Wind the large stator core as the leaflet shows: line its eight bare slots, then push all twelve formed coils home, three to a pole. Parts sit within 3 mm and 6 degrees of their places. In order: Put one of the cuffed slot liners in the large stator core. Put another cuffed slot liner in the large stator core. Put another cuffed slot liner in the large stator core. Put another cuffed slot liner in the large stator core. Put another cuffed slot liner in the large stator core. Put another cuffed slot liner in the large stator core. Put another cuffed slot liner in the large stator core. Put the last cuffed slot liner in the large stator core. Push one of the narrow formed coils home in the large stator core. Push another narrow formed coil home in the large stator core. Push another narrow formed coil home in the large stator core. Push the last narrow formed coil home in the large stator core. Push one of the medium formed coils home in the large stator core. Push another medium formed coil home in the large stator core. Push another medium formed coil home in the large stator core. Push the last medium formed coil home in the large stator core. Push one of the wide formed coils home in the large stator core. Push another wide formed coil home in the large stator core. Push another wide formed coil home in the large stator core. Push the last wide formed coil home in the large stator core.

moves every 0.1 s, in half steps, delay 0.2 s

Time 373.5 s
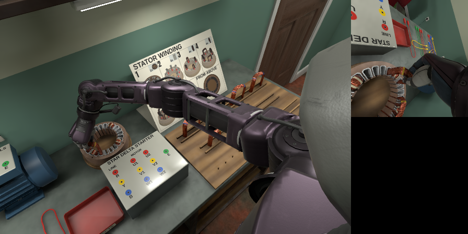C548 R418637349476595518469510405000t514531605i514548606m505537558r492534551l482534546e497587346

R500510496501500498500
R500510496
R499510497501500498500
R501510498t501504498i500495498
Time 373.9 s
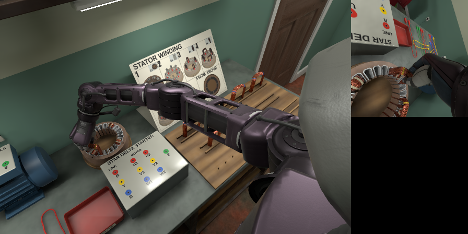C548 R418639349477596517469510405000t514531605i514548606m505537558r492534551l482534546e496587344

R502506497
R502502497
hold
hold
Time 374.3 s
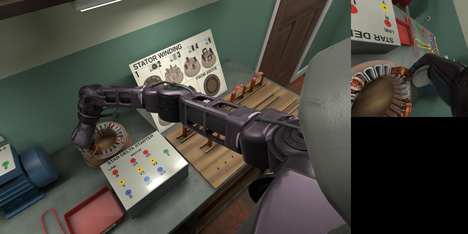C548 R418642348478596518469510405000t514531604i514547605m505537558r492534551l482534546e495588343

hold
hold
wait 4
Rt500502500i500499500
Rt500501500i500499500
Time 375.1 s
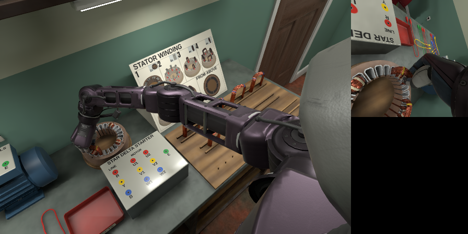C548 R418642348478596518469510405000t514531604i514546605m505537558r492534551l482534546e495588343

Rt500498500i500502500
Rt500496500i500503500
Rt500491500i499510500m500500501r500500501l500500501
Rt499488500i499513500m500500502r500500502l500499502
Rt498489499i499513499m500499503r500499502
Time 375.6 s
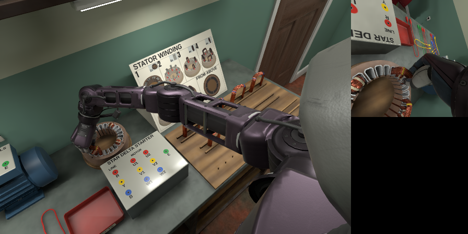C548 R418642348478596518469510405002t514528604i514548605m505537558r492534551l482534546e495588343

Rt499495500i500506500r500500502l500499502
Rt499500500i500501500m500500502r500500502l500500502
Rt500502500i500497500m500501502
Rt500502500
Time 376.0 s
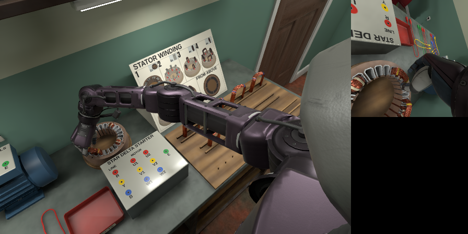C548 R418642348478596518469510405020t513516604i513562605m505536560r492534554l482533548e495588343

hold
Rt500501500
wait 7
R502496497
R506492494t500503500i500497500
R507492492t500504500
R507496492t500502500
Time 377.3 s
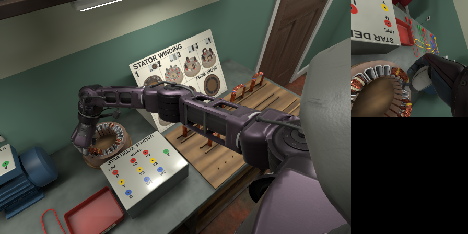C548 R418642348478596518469510405017t513519604i513560605m506537562r492534555l482533550e495588343

R504498493t500504499i500497499
Rt500499500i500501500
Rt500505499i501496499m500500499
Rt500502501i500499501m499500500
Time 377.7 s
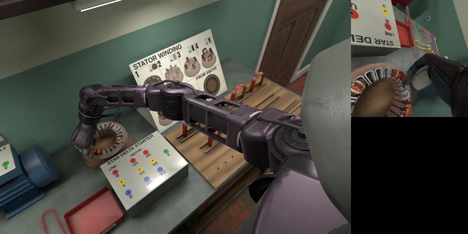C548 R419641347478596518469510405012t513522604i513557605m506537562r492534555l482533550e497588345

Rt500503501i500498501
Rt499502501i499498501m500500501
Rt500504500i500496500
Rt500506500i500495500
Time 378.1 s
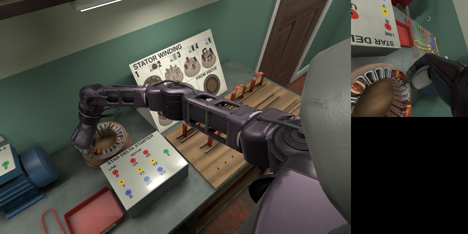C548 R419641347478596518469510405008t513525604i513555605m505537562r492534555l482533550e497588345

Ri501495500
Rt500502500
Rt500506498i501494498m500500499
Rt500501500i500499500m499500500
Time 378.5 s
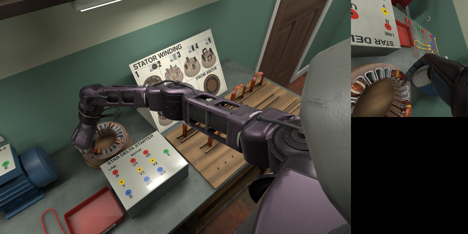C548 R419641347478596518469510405001t513530605i513550606m505537563r492534555l482533550e497588345

Rt500505498i500495498m500500499
Rt501509497i501492497m500500497r500500498l500500498
Rt501513495i502488495l501500498
Rm500500497r500500497
Rm500500497l501500498
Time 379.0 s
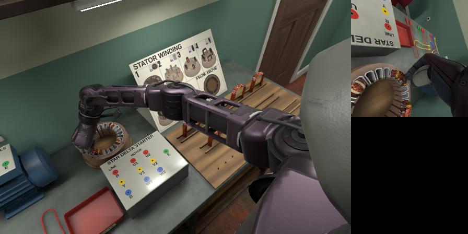C548 R419641347478596518469510405000t513536603i514544604m505537560r492534554l482533549e497588345

R501502498t501510496r499500498
R501506498t501509497i501492497m500500497r499500498l500500498
R502508497t501508497r500500498l500500498
R504510498t500496501i499503502m500500502r500500502l500500502
R503512499t500496501
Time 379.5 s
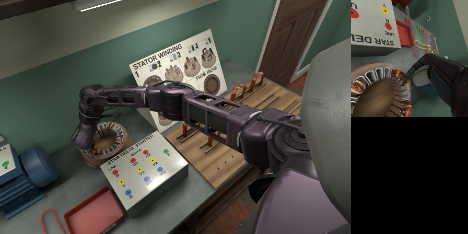C548 R419641347478596518469510405000t513536603i514544604m505537557r492534552l483533547e497589345

R500500500500500500500i499504502m500500503
R500500500i499505501m500500505r500500502
Ri499504501m500500504r500500502l500500502
Ri500501500
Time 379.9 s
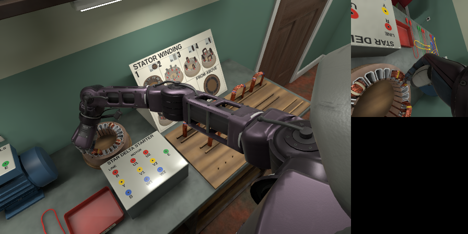C548 R419641347477596517469510405000t512532604i514545605m505537559r492534553l482533548e497589345

hold
Ri500499500r500500501
R501496498
R503478499
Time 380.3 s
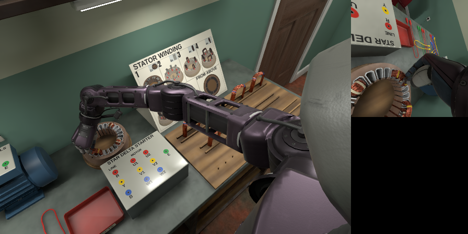C548 R419641347478596517469510405000t512532604i513548606m505537562r492534555l482533550e497589345

R504458500t500497500i500502499
R517450506498508499500
R533454515497518498500t500496500i499504500
R548468524492528498500t500496500i499505500
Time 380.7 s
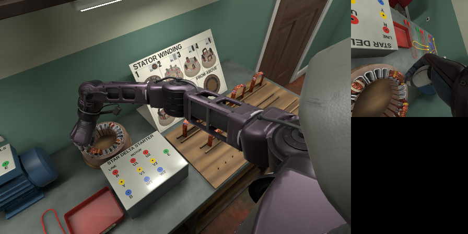C548 R420636348478596518469510406000t512531604i513548605m505537563r492534556l482533550e498587346

R558480532491532499500t500495500i499505500
R561484534489534498500t500494500i499506500
R562484533490534497500i500504500
R561486530490534497500t500494500i500506500
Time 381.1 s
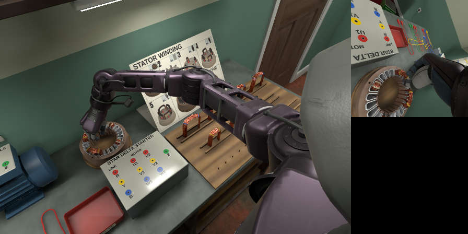C548 R430630354482597517450506414007t512526604i513553605m505537563r492534556l482533550e511585355

R561486530492534498500
R560488529490534497500t501495500i500505500
R559492526489534496500
R556494524488534497500t500498500
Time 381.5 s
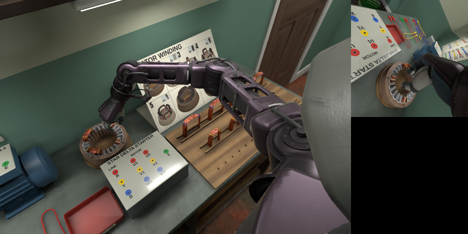C548 R444627361488598514430502429016t512520604i513559605m505537563r492534556l482533550e527584361

R554496523488532497500
R554498523487532494500
R551498524487532494500
R553498525487532494500
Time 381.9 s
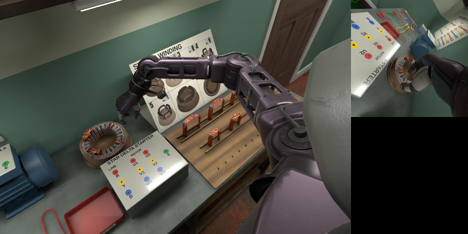C548 R455626366493599509416499446019t513517604i513561605m505537563r492534556l482533550e541582363

R556498524487532494500
R557500522487532494500
R554500523489532496500
R556500524487534494500
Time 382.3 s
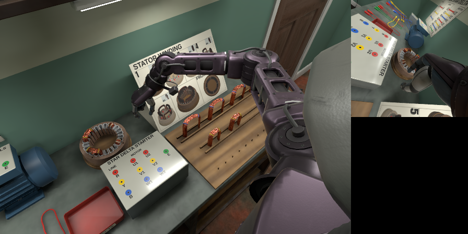C548 R468626372498600499405498470019t513517604i513561605m505537563r492534556l482533550e552579364

R557500522487534494500
R558500521487532494500
R559500519489532496500
R564500513488532500500
